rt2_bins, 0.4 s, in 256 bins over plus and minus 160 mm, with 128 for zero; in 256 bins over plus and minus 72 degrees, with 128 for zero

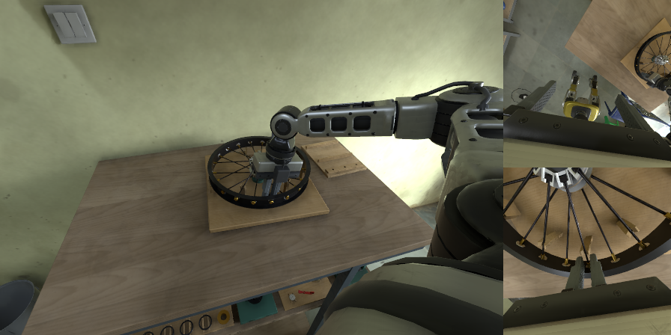R 395 -352 78, 2 16 -99, -44 -88 -16, 12. L 400 48 510, 0 0 -100, 0 -100 0, 110. Base. Head -39 39. Camera 106 -54 507, 60 -49 -63, -63 -77 0

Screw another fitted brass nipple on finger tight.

0 131 130 129 63 154 109 254 128 128 128 128 128 128 0 128 128 128 128 128
